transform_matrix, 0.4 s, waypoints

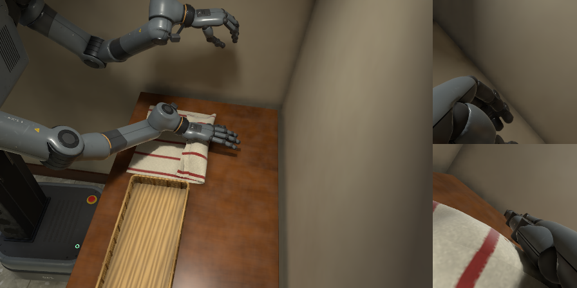R 698 72 -6, 37 -3 -93, 92 -7 37, 28, tips 58 103 74, 33 143 96, 6 153 101, -22 144 97. L 720 220 338, 55 16 -82, -81 -13 -57, 24, tips 17 -26 123, 25 -67 124, 6 -67 125, -14 -67 121. Base. Camera 673 -699 943, 4 64 -77, 100 4 8
right matrix: 0.077 0.925 0.373 0.698 0.997 -0.072 -0.027 0.072 0.002 0.374 -0.928 -0.006; gripper: 0.028; thumb: 0.058 0.103 0.074; index: 0.033 0.143 0.096; middle: 0.006 0.153 0.101; ring: -0.022 0.144 0.097
left matrix: 0.196 -0.811 0.551 0.720 -0.979 -0.129 0.158 0.220 -0.057 -0.571 -0.819 0.338; gripper: 0.024; thumb: 0.017 -0.026 0.123; index: 0.025 -0.067 0.124; middle: 0.006 -0.067 0.125; ring: -0.014 -0.067 0.121
base: 0.000 0.000 0.000

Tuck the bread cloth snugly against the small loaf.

right matrix: 0.077 0.924 0.375 0.693 0.997 -0.072 -0.028 0.072 0.001 0.376 -0.927 -0.006; middle: 0.006 0.153 0.100
left matrix: 0.196 -0.811 0.551 0.720 -0.979 -0.129 0.158 0.220 -0.057 -0.571 -0.819 0.339; gripper: 0.025; thumb: 0.017 -0.026 0.124; ring: -0.015 -0.066 0.121
